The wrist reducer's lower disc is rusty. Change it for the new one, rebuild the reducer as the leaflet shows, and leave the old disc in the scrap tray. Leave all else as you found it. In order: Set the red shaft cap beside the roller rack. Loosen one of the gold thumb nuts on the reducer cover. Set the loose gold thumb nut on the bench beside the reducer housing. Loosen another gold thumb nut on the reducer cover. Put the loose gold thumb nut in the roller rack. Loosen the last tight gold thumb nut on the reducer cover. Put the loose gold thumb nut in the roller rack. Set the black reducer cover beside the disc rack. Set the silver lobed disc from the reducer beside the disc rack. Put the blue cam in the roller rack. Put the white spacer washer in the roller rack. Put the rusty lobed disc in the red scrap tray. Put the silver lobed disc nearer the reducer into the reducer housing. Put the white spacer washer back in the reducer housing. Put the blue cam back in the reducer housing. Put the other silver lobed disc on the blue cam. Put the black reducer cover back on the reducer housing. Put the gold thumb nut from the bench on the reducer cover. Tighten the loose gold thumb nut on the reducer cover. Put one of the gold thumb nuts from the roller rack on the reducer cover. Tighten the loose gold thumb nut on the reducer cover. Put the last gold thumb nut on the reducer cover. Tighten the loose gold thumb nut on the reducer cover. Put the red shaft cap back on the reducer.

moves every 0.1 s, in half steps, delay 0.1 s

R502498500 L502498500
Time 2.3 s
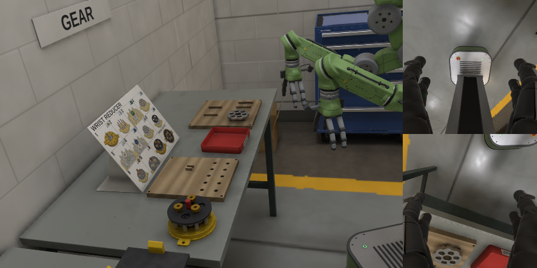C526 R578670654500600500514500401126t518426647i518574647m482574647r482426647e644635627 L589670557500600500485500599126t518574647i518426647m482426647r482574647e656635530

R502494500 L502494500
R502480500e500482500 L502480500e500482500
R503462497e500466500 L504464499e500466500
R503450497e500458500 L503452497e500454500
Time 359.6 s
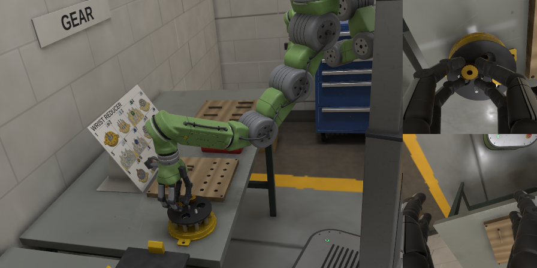C526 R591655701500600500444500417126t518426647i518574647m482574647r482426647e622621636 L457673487500600500544500590014t518515647i518485647m482485647r482515647e524635518

hold
L504498501500498500500
hold
hold
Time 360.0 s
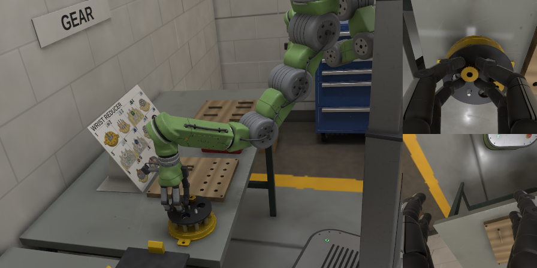C526 R591655701500600500444500417126t518426647i518574647m482574647r482426647e622621636 L457674487500600500527500596014t518515647i518485647m482485647r482515647e524636518

Lt500496500i500503500m500503500r500497500
Lt500494500i500505500m500505500r500495500
Lt500494500m500505500r500495500
Lt500494500i500505500m500505500r500495500
Lt500499499i500505500m500505500r500495500
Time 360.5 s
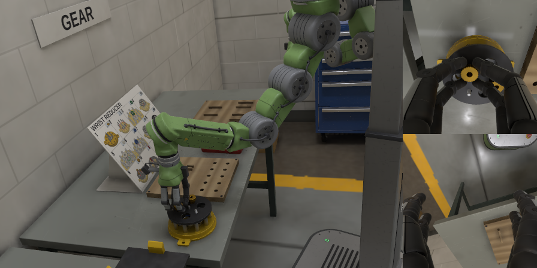C526 R591655701500600500444500417126t518426647i518574647m482574647r482426647e622621636 L457674487500600500527500596006t518510647i518489647m482489647r482510647e524636518

L502498501500508500500i500505500m500501500r500495500
L502498501500546500500i500506499r500495499
L504498501500590500500t500493498i500506497m500507497r500494497
L504498501500608500500t500489496i500511494m500513494r500489494
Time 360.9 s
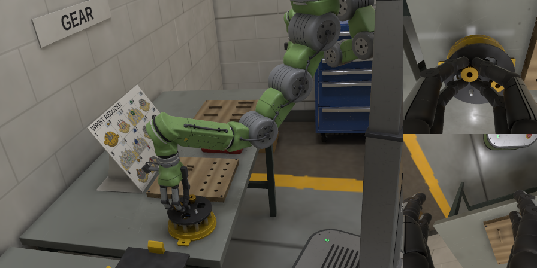C526 R591655701500600500444500417126t518426647i518574647m482574647r482426647e622621636 L457674487500600500550500587003t518510647i518491647m482490647r482508647e524635518

L502498501500612500500t500486494i500517491m500518491r500484491
L502498501499612502500
L504496501499612502500
L502496501500612500500
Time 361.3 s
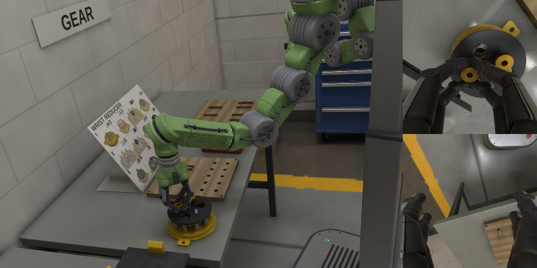C526 R591655701500600500444500417126t518426647i518574647m482574647r482426647e622621636 L457675487500600500595500530000t519505645i518493646m482494645r482506646e524635518

L502496501498612499500
L504496501498612499500
L504496501500612500500
L504496501500612500500
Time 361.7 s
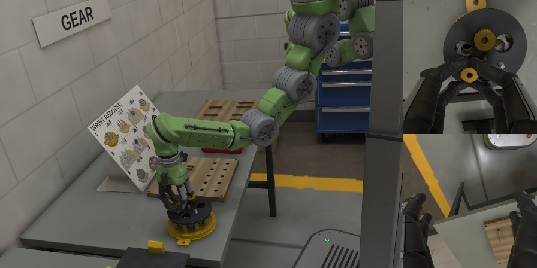C526 R591655701500600500444500417126t518426647i518574647m482574647r482426647e622621636 L457675487500600500579500439000t519505645i518493646m482494645r482506646e525633519

L504496501500612500500
L504496501500612500500
L504496501500612500500
L504496501500612500500
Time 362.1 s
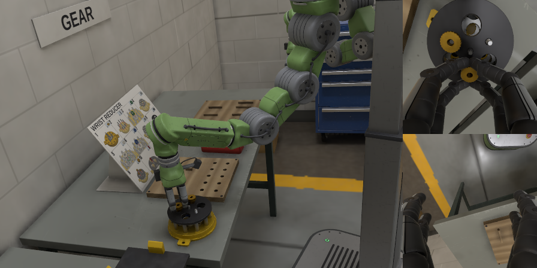C526 R591655701500600500444500417126t518426647i518574647m482574647r482426647e622621636 L457675487500600500505500400000t519505645i518493646m482494645r482506646e525632519

L504496501498612501500
L504496501499612502500
L504496501500612500500
L504496501500612500500
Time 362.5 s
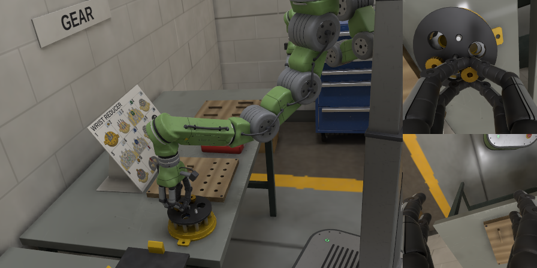C526 R591655701500600500444500417126t518426647i518574647m482574647r482426647e622621636 L457675487500600500436500423000t519505645i518493646m482494645r482506646e526630519

L504496501500612500500
L504496501499612502500
L504496501499612502500
L504496501500612500500
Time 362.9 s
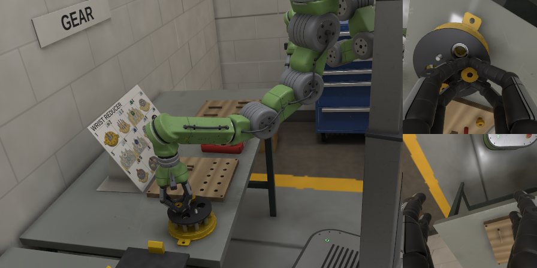C526 R591655701500600500444500417126t518426647i518574647m482574647r482426647e622621636 L457675487500600500400500509000t519505645i518493646m482494645r482506646e526627519

L502496501498612499500
L502496501499612502500
L504496501500612500500
L504496501500612500500
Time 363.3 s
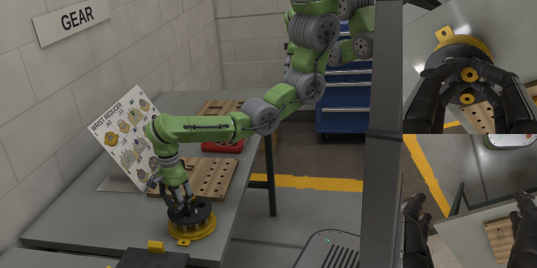C526 R591655701500600500444500417126t518426647i518574647m482574647r482426647e622621636 L457675487500600500442500581000t519505645i518493646m482494645r482506646e527624520

L502496501500604500500
L504496501500564500500
L504496501500522500500
hold
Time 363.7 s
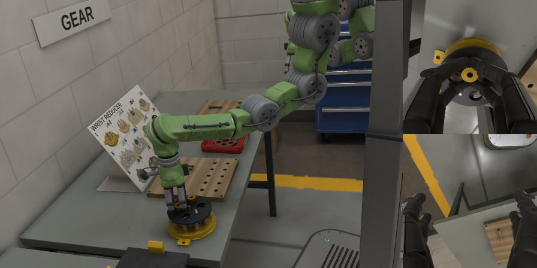C526 R591655701500600500444500417126t518426647i518574647m482574647r482426647e622621636 L457675487500600500499500600000t519505645i518493646m482494645r482506646e527622520

hold
L504496501499500502500
hold
Lt499492496i500513493m500512494r500487494
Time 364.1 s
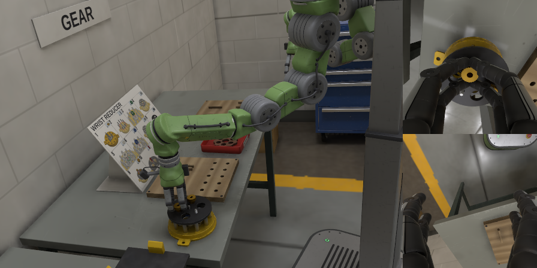C526 R591655701500600500444500417126t518426647i518574647m482574647r482426647e622621636 L457675487499600500499500600000t519505645i518493646m482494645r482506646e527622520

L502494501t499499499i500505497m500504498r500496498
L504488501500474500500t499507501i500496500m500494501r500505501
L504480501500430500500t499510501i500493501m500491501r500508501
L502480501500398500500t499509501i500492501m500491501r500509501
L504488501500388500500t500506500i500493500m500493500r500508500
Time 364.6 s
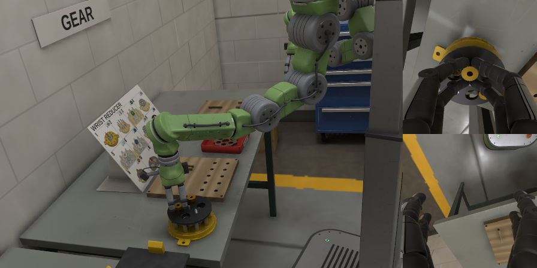C526 R591655701500600500444500417126t518426647i518574647m482574647r482426647e622621636 L457673487500600500464500593009t518513646i518488646m482488646r482511647e527623520

L504496501502388501500t500502500i500497500m500498500r500503500
L502500501502388501500t500499500i500499500
L502500501500388500500i500501500r500499500
L502498501500388500500
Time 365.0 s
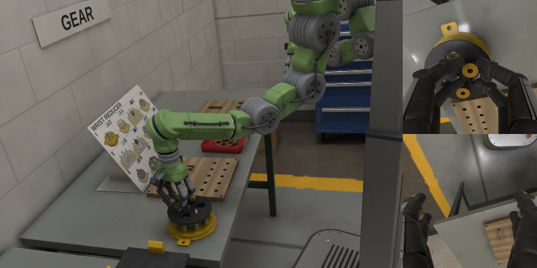C526 R591655701500600500444500417126t518426647i518574647m482574647r482426647e622621636 L458672487500600500410499544016t518516646i518484647m482484646r482516647e526625519

L502498501500388500500
L504498501500390500500
L504498501500388500500
L502498501500388500500
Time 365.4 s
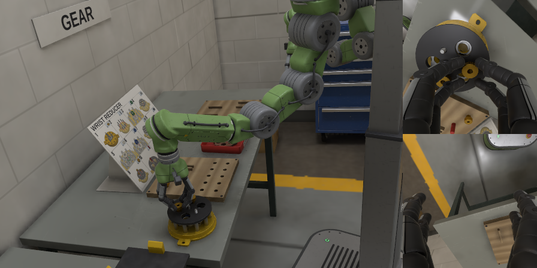C526 R591655701500600500444500417126t518426647i518574647m482574647r482426647e622621636 L458672487499600500413499451014t518515647i518485646m482485646r482515647e526629519

L502498501500388500500
L502498501500388500500
L502498501502388501500
L502498501502388501500
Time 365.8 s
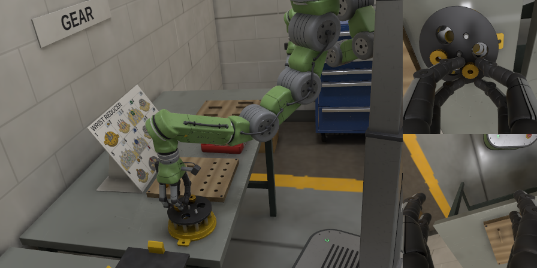C526 R591655701500600500444500417126t518426647i518574647m482574647r482426647e622621636 L457672487500600500480500402014t518515647i518485646m482485646r482515646e525631519

L504498499500388500500
L504496501500390500500
L502498501500390500500
L502498501500388500500
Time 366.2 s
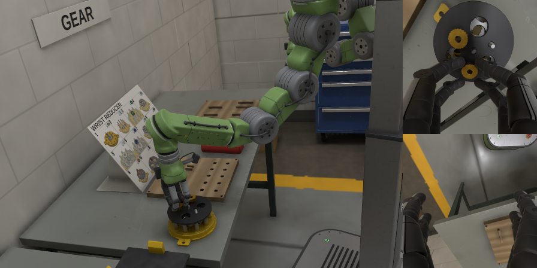C526 R591655701500600500444500417126t518426647i518574647m482574647r482426647e622621636 L458672487500600500552500415014t518515647i518485646m482485646r482515646e525632519

L504498501500388500500
L502498501502388501500
L502498501500388500500
L502496501499388502500
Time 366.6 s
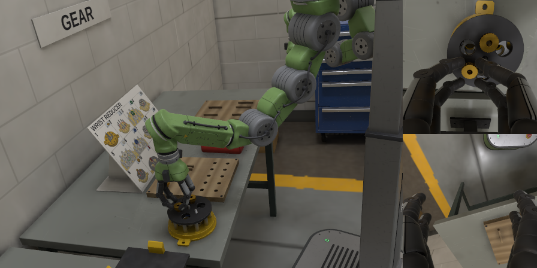C526 R591655701500600500444500417126t518426647i518574647m482574647r482426647e622621636 L457672487500600500600500495014t518515647i518485646m482485646r482515646e524634518

L504504501499388502500
L504512499500388500500
L502514501500414500500
L502506501499460502500
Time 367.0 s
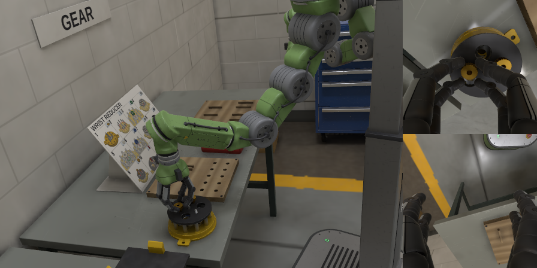C526 R591655701500600500444500417126t518426647i518574647m482574647r482426647e622621636 L458674487500600500571500570014t518515647i518485646m482485646r482515646e524635518

L504498501499490502500
L504496501
hold
Lt500495500i500505500m500504500r500495500
